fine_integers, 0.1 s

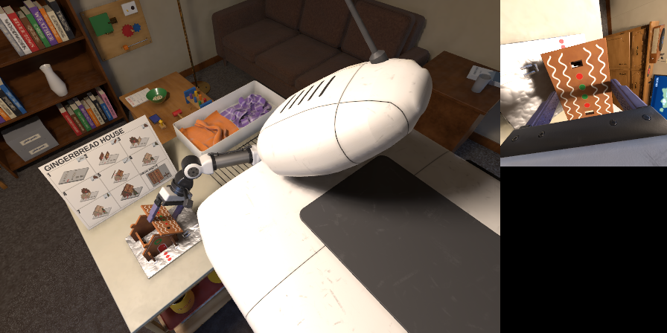R 607 237 927, -4 71 -71, -6 70 71, 96. Base. Camera -4 247 1816, 53 -34 -77, -58 -81 -4
60683,23736,92748,1176,-28862,-11980,9565,0,0,0

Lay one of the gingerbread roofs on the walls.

60808,23920,92447,1166,-28866,-11985,9315,-18,0,2
